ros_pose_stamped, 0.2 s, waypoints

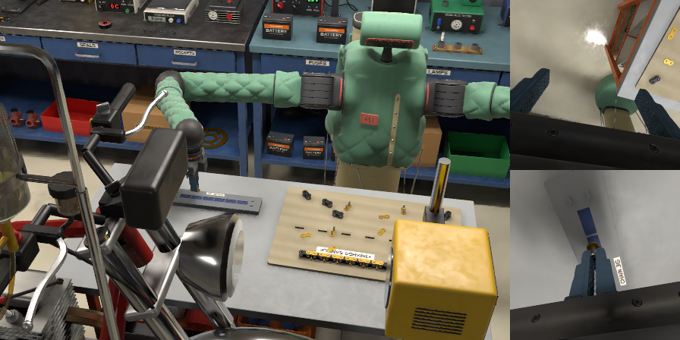R 580 -607 63, 0 1 -100, -99 13 0, 5. L 646 425 280, 0 0 -100, 0 -100 0, 110. Base. Camera 2142 -201 1342, -79 -11 -60, -12 99 -1
right_pose: {position: {x: 0.5801, y: -0.6073, z: 0.0633}, orientation: {x: -0.660, y: 0.751, z: 0.003, w: 0.004}}
right_gripper: {position: 0.0047}
left_pose: {position: {x: 0.6463, y: 0.4247, z: 0.2796}, orientation: {x: 1.000, y: 0.000, z: -0.001, w: 0.000}}
left_gripper: {position: 0.1100}
base: {forward: 0.0000, left: 0.0000, turn_left: 0.000}

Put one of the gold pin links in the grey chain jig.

right_pose: {position: {x: 0.5776, y: -0.6351, z: 0.0492}, orientation: {x: -0.680, y: 0.733, z: 0.000, w: 0.001}}
right_gripper: {position: 0.0000}
left_pose: {position: {x: 0.6465, y: 0.4248, z: 0.2796}, orientation: {x: 1.000, y: 0.000, z: -0.001, w: 0.000}}
